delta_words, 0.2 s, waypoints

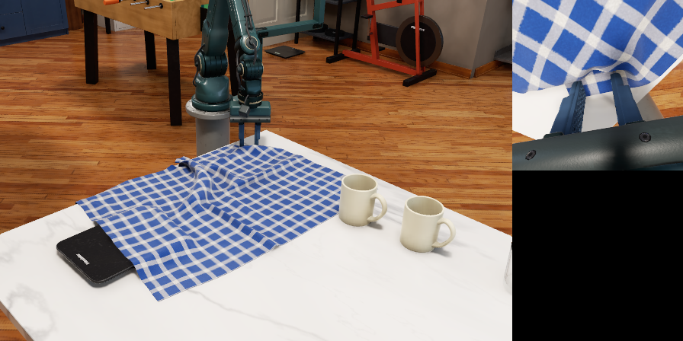R -3 689 1430, -1 100 0, -100 -1 -5, 30. Camera 1613, 1 48 88, 100 -2 0

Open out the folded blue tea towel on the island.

R down 2 away 3 ccw 2
